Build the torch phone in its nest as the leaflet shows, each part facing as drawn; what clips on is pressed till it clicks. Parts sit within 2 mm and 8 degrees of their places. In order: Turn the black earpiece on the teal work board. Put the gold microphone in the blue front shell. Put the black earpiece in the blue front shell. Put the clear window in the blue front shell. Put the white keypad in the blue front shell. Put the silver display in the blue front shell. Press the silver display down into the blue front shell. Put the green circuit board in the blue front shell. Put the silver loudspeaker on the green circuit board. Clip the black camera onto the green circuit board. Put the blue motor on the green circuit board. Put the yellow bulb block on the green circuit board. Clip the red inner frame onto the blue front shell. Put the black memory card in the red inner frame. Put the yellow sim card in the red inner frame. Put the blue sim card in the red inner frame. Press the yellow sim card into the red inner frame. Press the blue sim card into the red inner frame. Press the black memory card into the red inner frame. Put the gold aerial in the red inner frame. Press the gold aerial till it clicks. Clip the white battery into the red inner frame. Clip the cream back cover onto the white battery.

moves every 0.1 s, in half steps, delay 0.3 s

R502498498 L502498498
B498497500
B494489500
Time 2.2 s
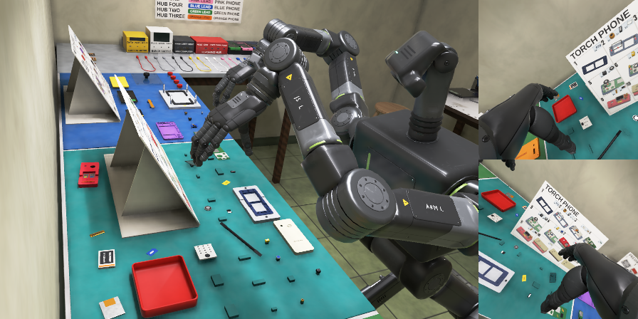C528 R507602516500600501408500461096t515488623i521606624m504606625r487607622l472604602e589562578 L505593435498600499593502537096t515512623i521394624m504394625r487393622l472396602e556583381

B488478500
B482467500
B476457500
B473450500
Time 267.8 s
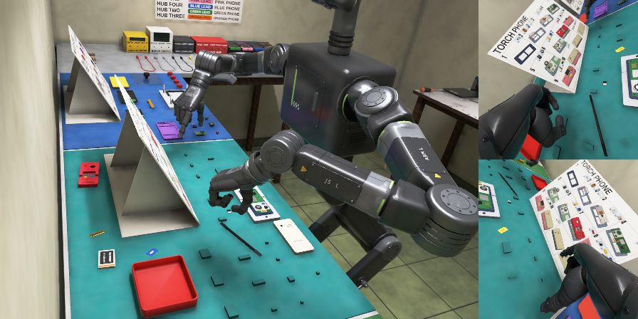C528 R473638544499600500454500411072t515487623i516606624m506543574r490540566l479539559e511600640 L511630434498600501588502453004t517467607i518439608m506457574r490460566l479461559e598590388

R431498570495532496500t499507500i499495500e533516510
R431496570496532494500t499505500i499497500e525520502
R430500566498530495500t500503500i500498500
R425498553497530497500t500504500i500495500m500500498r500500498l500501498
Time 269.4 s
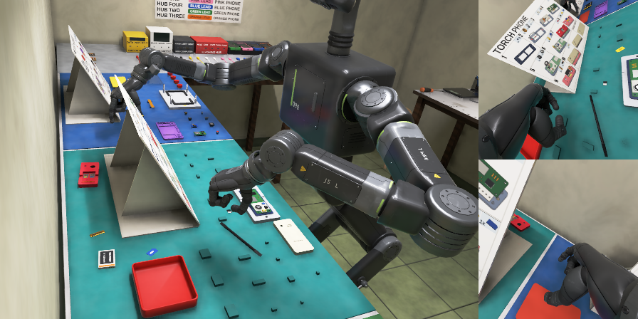C528 R413644562509598482410500457048t515503624i515590626m506543574r490540566l479539559e497610625 L511630434498600501588502453004t517467607i518439608m506457574r490460566l479461559e597590388

R442526436470504489500
R464526426470504489500
R485526418468504488500
R500526413468504488500
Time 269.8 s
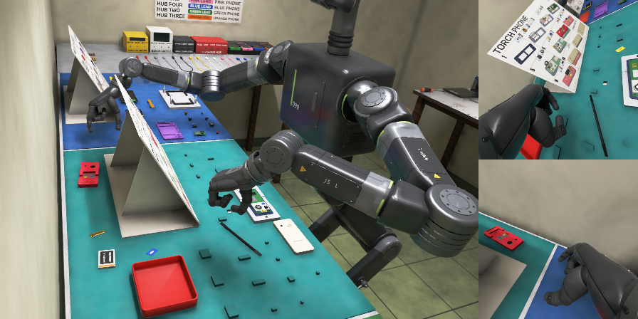C528 R400649549517592464408501461048t515503624i515590626m506543574r490540566l479539559e487615609 L511630434498600501588502453004t517467607i518439608m506457574r490460566l479461559e598590388

R502524414470502489500
R503516438477502492500
hold
R502498496
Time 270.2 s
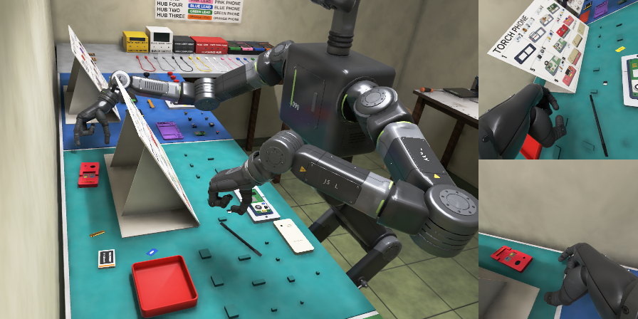C528 R397653531523580444407501463048t515503624i515590626m506543574r490540566l479539559e483619596 L511630433498600501588502453004t517467607i518439608m506457574r490460566l479461559e598590388

R502496501500500500500
hold
R502498501
hold
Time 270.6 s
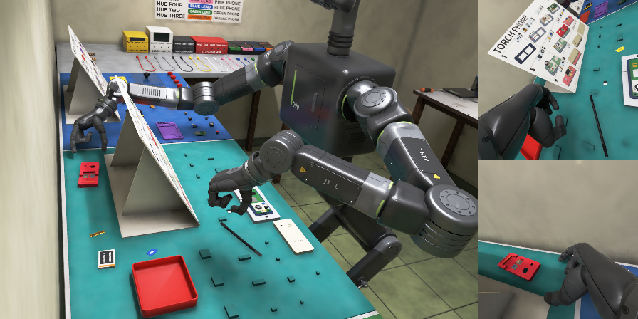C528 R397655525525575438407500463048t515503624i515590626m506543574r490540566l479539559e483621590 L511630433498600501588502453004t517467607i518439608m506457574r490460566l479461559e598590388

hold
hold
R501496503
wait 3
R503498499t500503500i500497500
R504498495t500504500i500498500r500500499
R506500492t500501500i500501500r500500501
R507500490t500501500i500500499r500500501
R507500488t500504500i500496500m500500499r500500499l500500499
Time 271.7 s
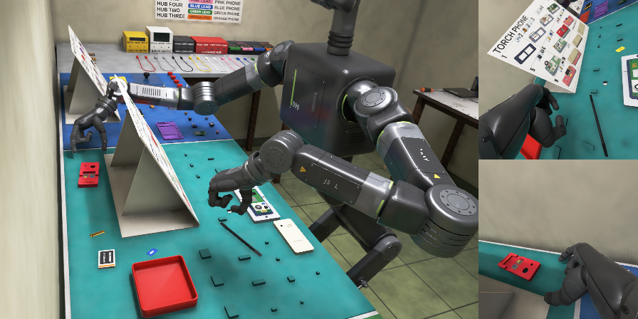C528 R397654525525575439407501463048t515503624i515590626m506543574r490540566l479539559e483621590 L511630433498600501588502453004t517467607i518439608m506457574r490460566l479461559e598590388

R506500487t500501500i500499500m500500501r500500499l500499500
R505502489498502499500i500499500r500501500
R507500490t500498500i500501500m500500501r500500501l500500501
R507500490
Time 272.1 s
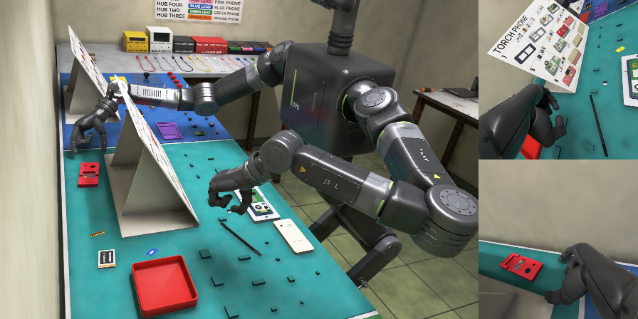C528 R398655523525575439407501463044t515506624i515588625m506543574r490540566l479539559e483622590 L511630433498600501588502453004t517467607i518439608m506457574r490460566l479461559e598590388

R505500489
R504502491
R504500491
R507500490
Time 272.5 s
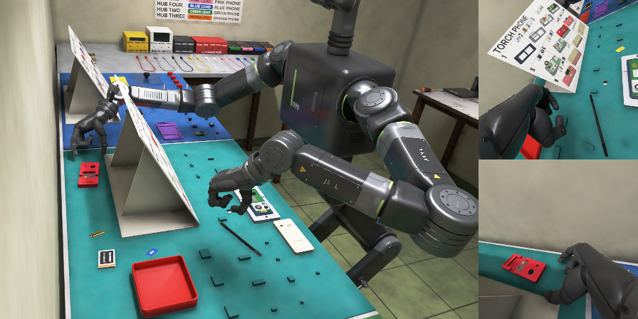C528 R399655520524574438407501464043t515507624i515587625m506543575r490540566l478539559e484623589 L511630433498600501588502453004t517467607i518439608m506457574r490460566l479461559e598590388

R506500487499502502500
R506500487
R505500489
R505500489
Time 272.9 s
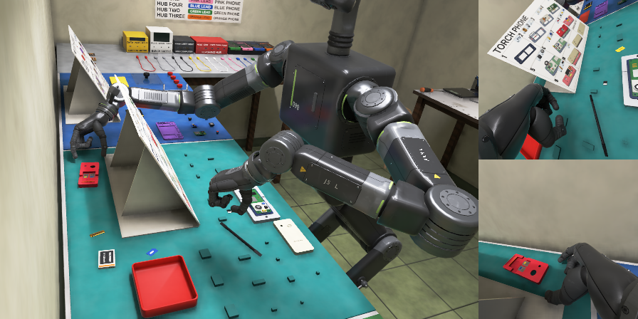C528 R399656518525574438407501464044t515506624i515587625m506543575r490540566l478539560e484623588 L511630433498600501588502453004t517467607i518439608m506457574r490460566l479461559e598590388

R505500489498500499500
R507498490
R506500492
R504500491
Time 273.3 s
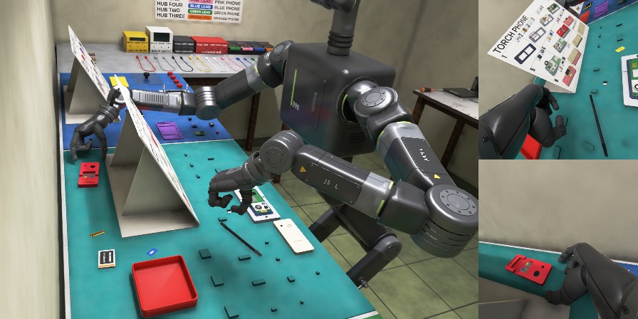C528 R400656515523574438406500465044t515506624i515587625m506543575r490540566l478539560e484624587 L511630433498600501588502453004t517467607i518439608m506457574r490460566l479461559e598590388

R505500489
R505498489
R507498488
R507500490
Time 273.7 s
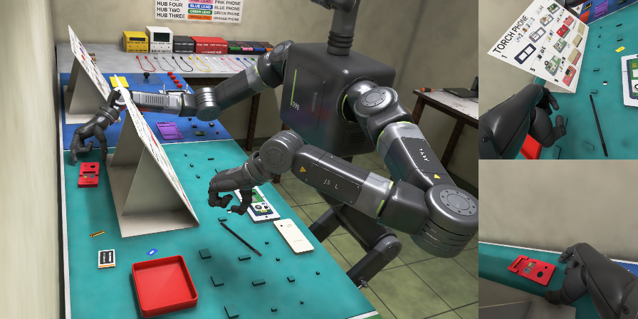C528 R401657513524574437406500465044t515506624i515587625m506543575r490540566l478539560e485625586 L511630433498600501588502453004t517467607i518439608m506457574r490460566l479461559e598590388

R505500489
R505500489
R505500489
R507500490
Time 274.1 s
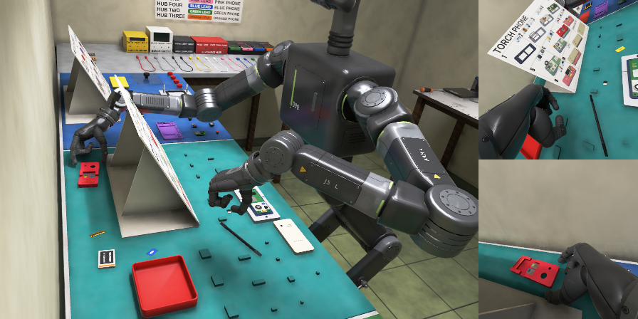C528 R402657511524574437406500465044t515506624i515587625m506543575r490540566l478539560e485626586 L511630433498600501588502453004t517467607i518439608m506457574r490460566l479461559e598590388

R507500490
R505498489
R504498491
hold
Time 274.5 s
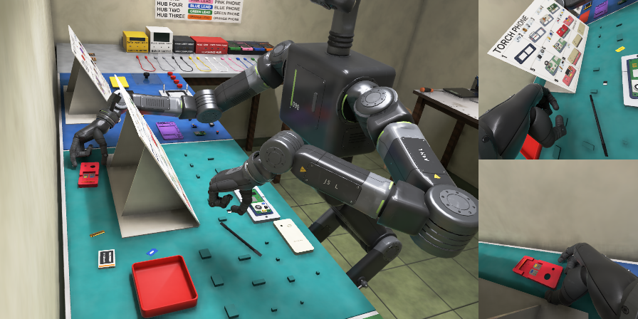C528 R402657508524574437406500465044t515506624i515587625m506543575r490540566l478539560e485626584 L511630433498600501588502453004t517467607i518439608m506457574r490460566l479461559e598590388

R503498499
hold
hold
hold
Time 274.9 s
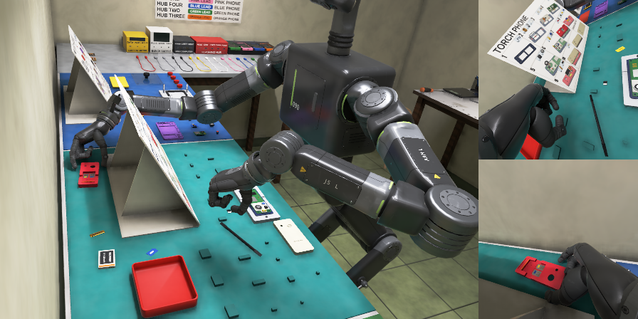C528 R403657506524574437406500465044t515506624i515587625m506543575r490540566l478539560e485626584 L511630433498600501588502453004t517467607i518439608m506457574r490460566l479461559e598590388

Rt500501500i500499500
Rt500504500i500496500m500500498r500500498l501500498
Rt500502500i500498500m500500499r500500499l501500500
Rt500503500i500498500
Rt500504500i500496500m500500498r500500498l500500499
Rt500501500i500498500m500500501r500500501l499500500
Rt500504500i500496500m500500499r500500499l500500499
Rt500499500i500502500m500500502r500500502l500500501
R501500503i500502500
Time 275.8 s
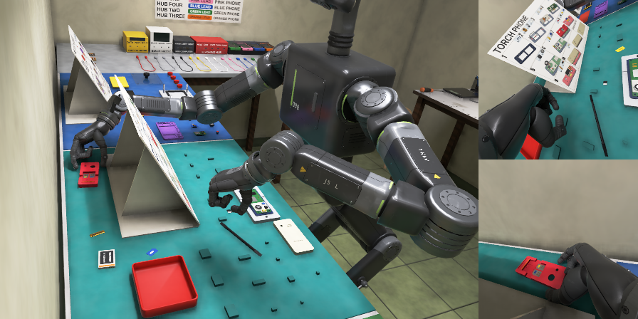C528 R403658506524574437406500465039t515510624i515584626m506543573r490540565l479539559e485626584 L511630433498600501588502453004t517467607i518439608m506457574r490460566l479461559e598590388

hold
R501502503
R502502501
hold
R502502501
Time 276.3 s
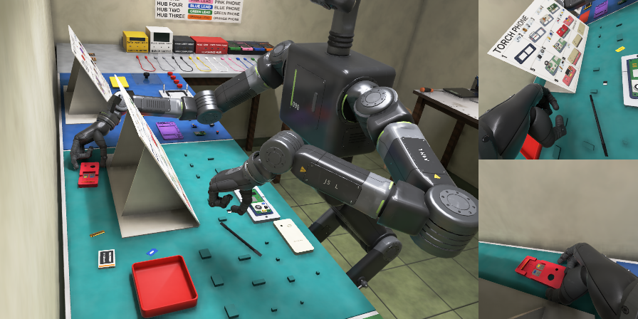C528 R403658506524574437406500465038t515510624i515584626m506543574r490540566l479539559e485627584 L511630433498600501588502453004t517467607i518439608m506457574r490460566l479461559e598590388

Rt500499500
R502498501
hold
Rt499499500
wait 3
R502498501t500505500i500495500
hold
hold
Rt500504500i500495500
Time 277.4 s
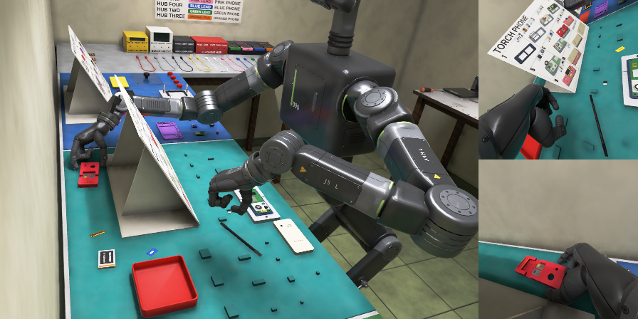C528 R403658506524574437406500465039t515510624i515584626m506543574r490540566l479539559e485627584 L511630433498600501588502453004t517467607i518439608m506457574r490460566l479461559e598590388

Rt499503500i500495500
Rt499503500i500495500
Rt500506499i501494499m500500499r500500499
Rt500514498i501487498m500500497r500500497l500500498
Rt501521496i502481496
Rm500500497r500500497l501500497
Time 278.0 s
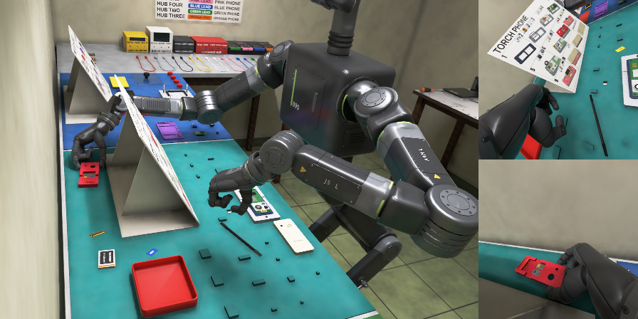C528 R403658506524574437406500465031t515514625i515578626m506543574r490540566l479539559e485627584 L511630433498600501588502453004t517467607i518439608m506457574r490460566l479461559e598590388

R502494501t501522496i502479496m500500497r500500497
R501492503t501521496m500500497r500500497l501501498
R500488504m500500497r500500497l500500498
R498488506m500500497r500500497l500500498
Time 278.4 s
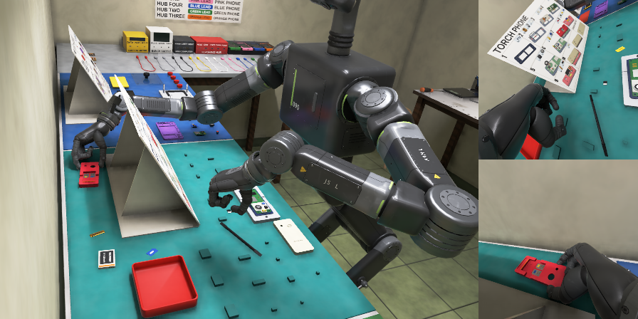C528 R403658506524574437406500465029t516516624i515577625m506543571r490540563l479539557e485627584 L511630433498600501588502453004t517467607i518439608m506457574r490460566l479461559e598590388

R498490504
Rm500500497r500501497l500501498
R501496503
hold
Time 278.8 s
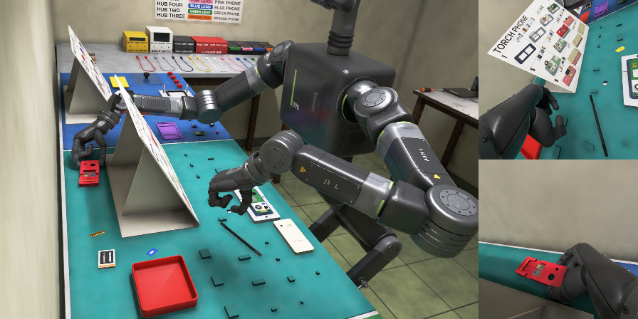C528 R403657507524574437406500465029t515516624i515576625m506543568r490540560l479540555e485626584 L511630433498600501588502453004t517467607i518439608m506457574r490460566l479461559e598590388

Rm500501498r499501499l500501498
hold
hold
R498498510m500501499r500501499
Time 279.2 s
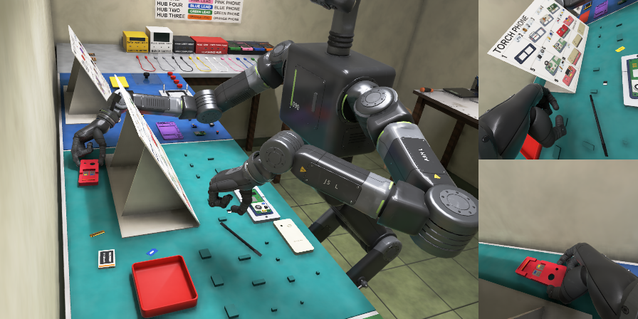C528 R403656507524574437406500465029t515516624i515576625m506543565r490541557l479541553e485626584 L511630433498600501588502453004t517467607i518439608m506457574r490460566l479461559e598590388

R492496523
R487496536
R483494545
R478494556
R474492567500502500500
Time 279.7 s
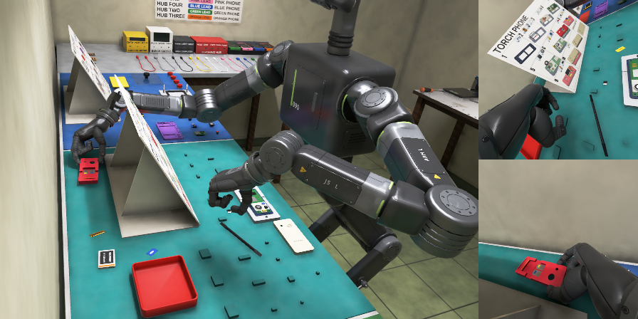C528 R402656510524574437406500465030t515516624i515576625m506545563r490542556l478541551e485626585 L511630433498600501588502453004t517467607i518439608m506457574r490460566l479461559e598590388

R475494574500506500500
R480492576500510500500
R484490578500514500500
R487488577500518500500
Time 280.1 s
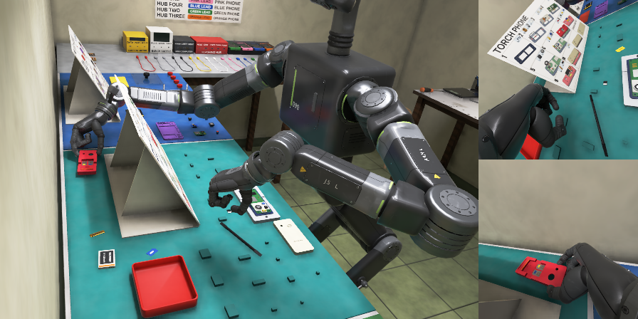C528 R397655521523574437406500466030t515516624i515576625m506545563r490542556l478541551e483623588 L511630433498600501588502453004t517467607i518439608m506457574r490460566l479461559e598590388

R494488576500522500500
R502490572500526500500
R510490567500530500500
R516490565500534500500
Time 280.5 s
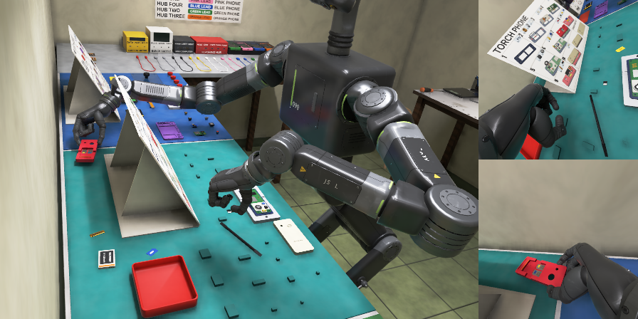C528 R393654537516574435403500476030t515516624i515576625m506545563r490542556l478541551e485622595 L511630433498600501588502453004t517467607i518439608m506457574r490460566l479461559e598590388

R521490563500536500500
R524490560499534502500
R535490554499526502500
R549492549500516500500
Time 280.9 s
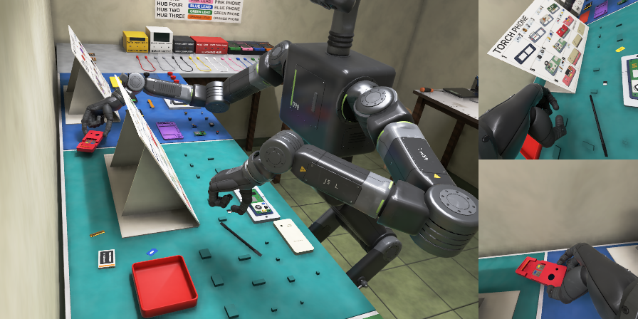C528 R394652551502574433400500498030t515516624i515576625m506545563r490542556l478541551e493624606 L511630434498600501588502453004t517467607i518439608m506457574r490460566l479461559e598590388

R562494544501508498500
R567494542501504498500e562488559
R568494540500502500500e565486556
R568496540e566486550
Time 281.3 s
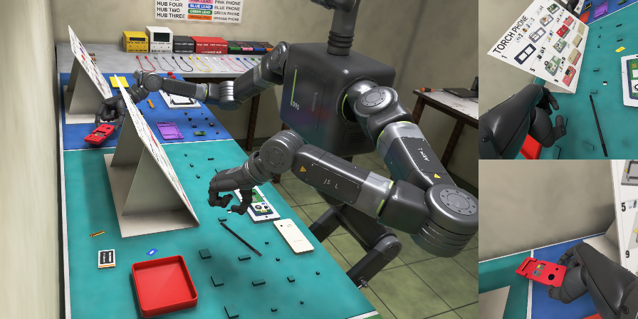C528 R401651562490574433401500514030t515516624i515576625m506545563r490542556l478541551e504626618 L511630434498600501588502453004t517467607i518439608m506457574r490460566l479461559e598590388

R567498537498496499500e564486545
R567496537498490499500
R568498535500486500500
R569500536500484500500
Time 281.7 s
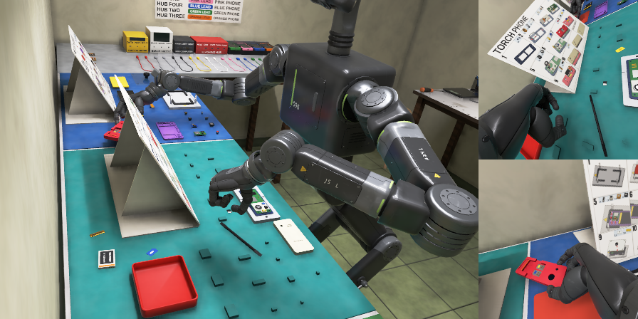C528 R413650570489574434401499516030t515516624i515576625m506545563r490542556l478541551e518624629 L511630434498600501588502453004t517467607i518439608m506457574r490460566l479461559e598590388

R569502536501482498500
R569500536501480498500
R569498527500476500500
R570500519498472499500
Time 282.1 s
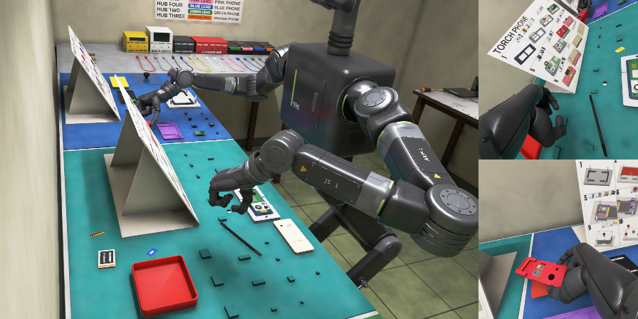C528 R429650578495574433400499507030t515516624i515576625m506545563r490542556l478541551e530621636 L511630434498600501588502453004t517467607i518439608m506457574r490460566l479461559e598590388

R562500513498472499500
R551500509500476500500
R538498508500482500500
R528498506501486498500
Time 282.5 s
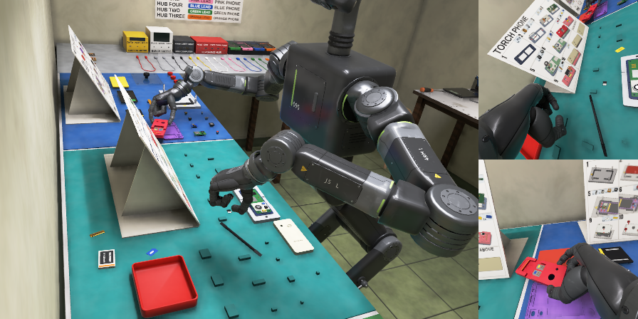C528 R444650583506574433400499490030t515516624i515576625m506545563r490542556l478541551e541620638 L511630434498600501588502453004t517467607i518439608m506457574r490460566l479461559e598590388

R516498503
R504500500
hold
hold
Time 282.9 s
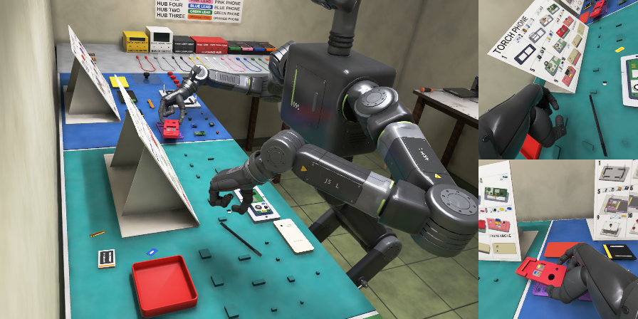C528 R452650584514574434402499479030t515516624i515576625m506545563r490542556l478541551e546620638 L511630434498600501588502453004t517467607i518439608m506457574r490460566l479461559e598590388

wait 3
R497500497
hold
R497500497
hold
hold
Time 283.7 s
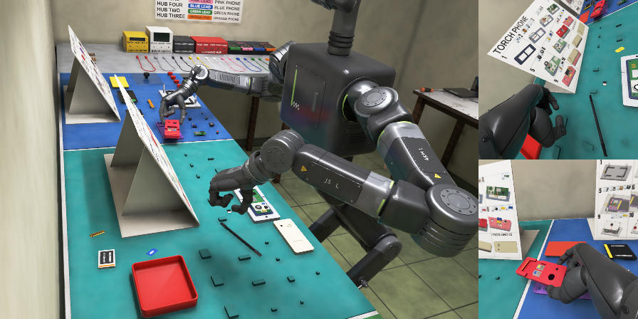C528 R452650584514574434402500478030t515516624i515576625m506545563r490542556l478541551e546620638 L511630434498600501588502453004t517467607i518439608m506457574r490460566l479461559e598590388

hold
B497502500
B488509500
B475518500
B464526500
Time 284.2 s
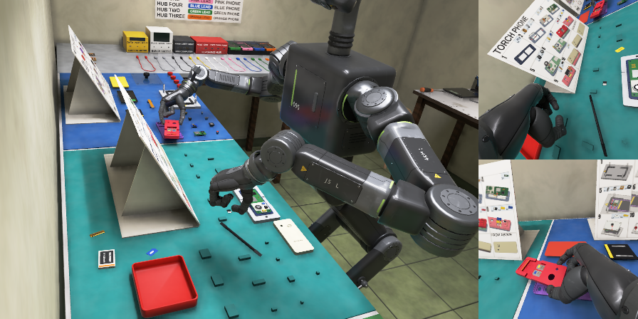C528 R452650584514574434402500479030t515516624i515576625m506545563r490542556l478541551e546620638 L511630434498600501588502453004t517467607i518439608m506457574r490460566l479461559e598590388

B458531500
B456533500
B458530500
B465525500
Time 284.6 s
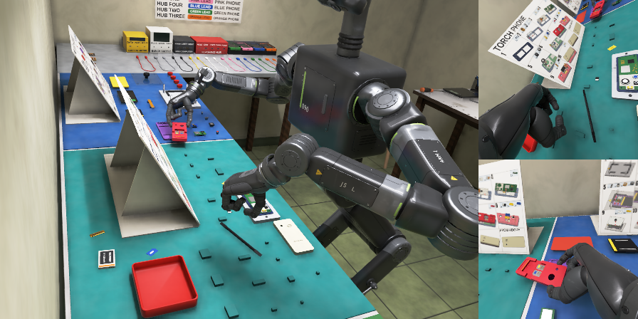C528 R459651582515574434402500478030t515516624i515576625m506545563r490542556l478541551e557620636 L518631432499600501588502453004t517467607i518439608m506457574r490460566l479461559e609589385

B475518500
B488509500
hold
hold
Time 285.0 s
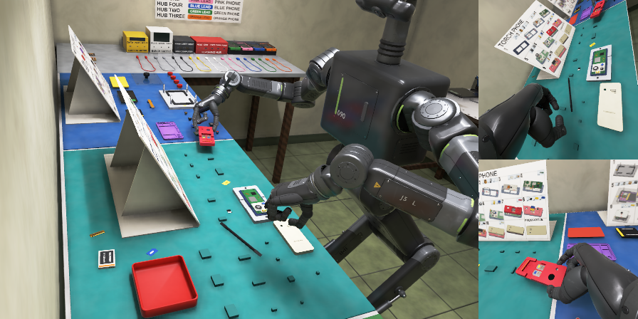C528 R485649576514574434402499479030t515516624i515576625m506545563r490542556l478541551e578620630 L545630426497600501588503453004t517467607i518439608m506457574r490460566l479461559e630590380

hold
hold
hold
hold
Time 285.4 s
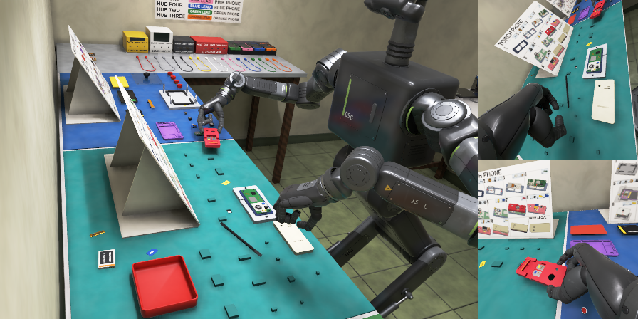C528 R487650575514574434402500479030t515516624i515576625m506545563r490542556l478541551e581620630 L547630425498600501588502453004t517467607i518439608m506457574r490460566l479461559e633590379

hold
hold
hold
hold
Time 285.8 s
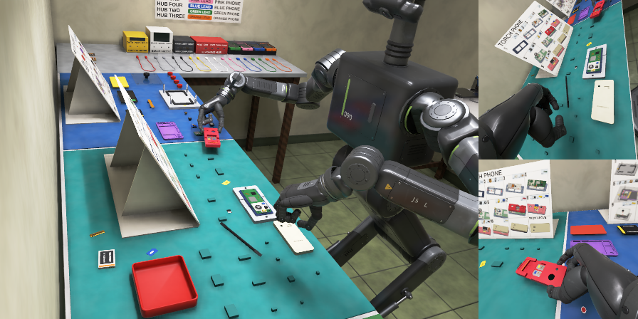C528 R488650575514574434402500479030t515516624i515576625m506545563r490542556l478541551e582620630 L548630425498600501588503453004t517467607i518439608m506457574r490460566l479461559e634590379

R506500487500488500500
R511502474498476499500
R512504468497468497500
R512506468497468497500
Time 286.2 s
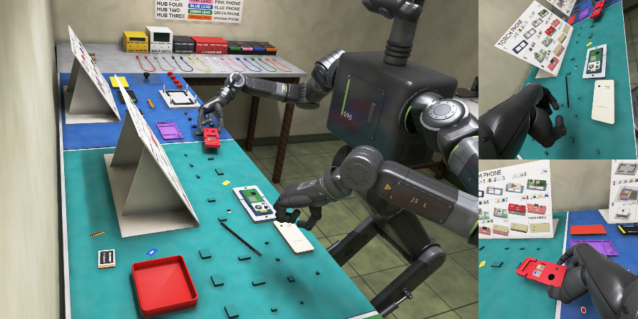C528 R488650575514574434402500479030t515516624i515576625m506545563r490542556l478541551e582620630 L547630425498600501588502453004t517467607i518439608m506457574r490460566l479461559e634590379

R512506468499468497500
R513506469498468499500
R513504469498468499500
R513504469497470497500
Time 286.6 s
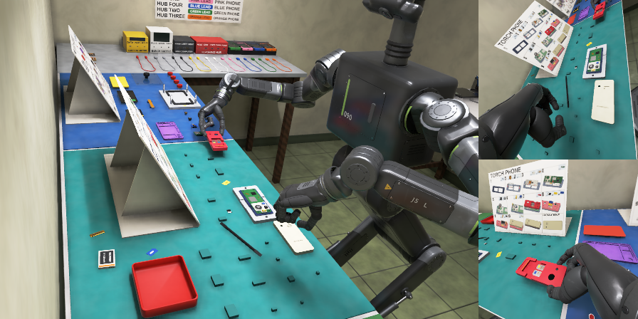C528 R492651570528573437408501460030t515516624i515576625m506545563r490542556l478541551e576620630 L547630425498600501588502453004t517467607i518439608m506457574r490460566l479461559e634590379

R512504466499468497500
R514506467499468497500
R518520468498470499500
R519532471498474499500
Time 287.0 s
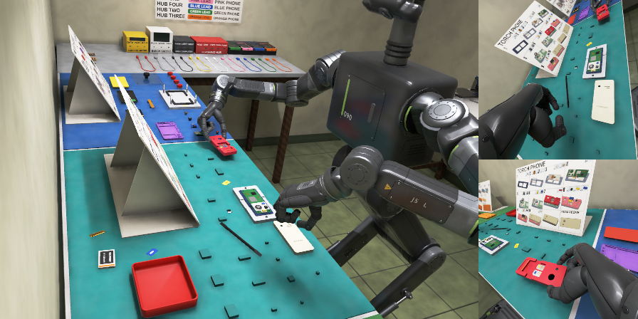C528 R496652563542571444419501441030t515516624i515576625m506545563r490542556l478541551e569619629 L547630425498600501588502453004t517467607i518439608m506457574r490460566l479461559e634590379

R513524480500484500500
R507508490
R501500498
R500500500500500500500
